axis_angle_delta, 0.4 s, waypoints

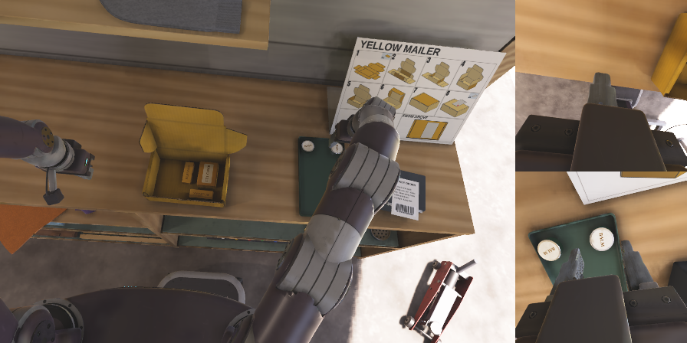R 584 -432 69, 17 0 -99, -2 -100 0, 54. L 410 247 121, 10 0 -99, -2 -100 0, 0. Base. Camera 160 -134 844, 37 -6 -93, 5 -100 8

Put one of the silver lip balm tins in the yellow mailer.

right position: 0.8 -0.1 -4.1; rotation: -0.74 -0.61 -0.26 0.2
left position: 0.0 0.0 0.0; rotation: -0.84 0.53 -0.11 0.1; gripper: 0.0
